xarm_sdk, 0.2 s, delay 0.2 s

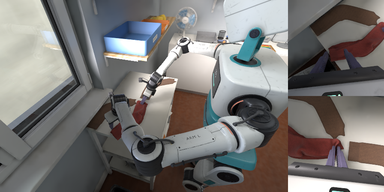R 542 -141 799, 37 1 -93, 0 -100 -1, 8. L 597 146 872, 30 -17 -94, -49 -87 0, 64. Base. Camera 254 578 1545, 27 -70 -66, -94 -34 -2
right.set_servo_cartesian([541.8, -141.4, 799.0, -179.3, -22.0, -0.1])
right.set_gripper_position(50)
left.set_servo_cartesian([597.1, 146.0, 871.8, 179.8, -20.2, -29.4])
left.set_gripper_position(424)
base.move(0.0, 0.0, 0.0)

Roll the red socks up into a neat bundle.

right.set_servo_cartesian([541.8, -141.3, 798.9, -179.3, -22.1, -0.1])
right.set_gripper_position(51)
left.set_servo_cartesian([597.3, 145.6, 871.7, 179.7, -20.1, -29.5])
